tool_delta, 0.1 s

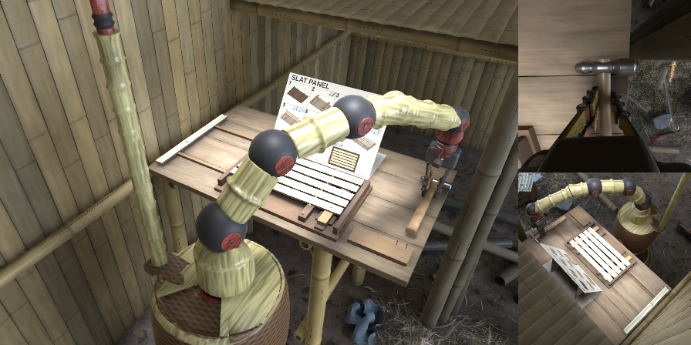R 572 912 1081, -2 100 0, 84 1 -53, 22. Base. Camera 1713, -1 61 80, 100 2 0

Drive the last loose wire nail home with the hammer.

R500500502500500500520 B500500500
